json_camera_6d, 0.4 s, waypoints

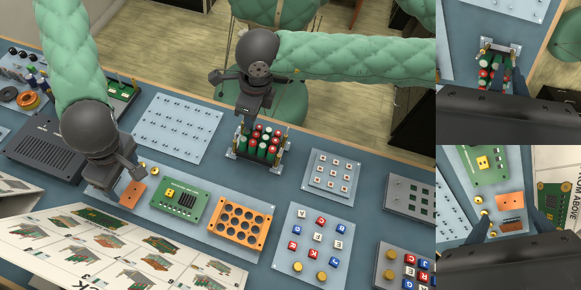R -207 78 688, 2 52 86, -37 80 -48, 78. L 78 -62 755, 1 52 85, 37 -79 48, 17. Base. Camera 698, -1 -52 -86
{"right": {"position": [-0.207, 0.078, 0.688], "rotation": [0.929, 0.308, -0.204, -0.369, 0.798, -0.476], "gripper": 0.078}, "left": {"position": [0.078, -0.062, 0.755], "rotation": [-0.928, -0.312, 0.205, 0.373, -0.795, 0.479], "gripper": 0.017}, "base": [0.000, 0.000, 0.000]}

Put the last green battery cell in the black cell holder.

{"right": {"position": [-0.207, 0.078, 0.688], "rotation": [0.929, 0.307, -0.206, -0.369, 0.799, -0.474], "gripper": 0.078}, "left": {"position": [0.078, -0.061, 0.755], "rotation": [-0.925, -0.321, 0.202, 0.380, -0.797, 0.470], "gripper": 0.032}, "base": [0.000, 0.000, -0.001]}
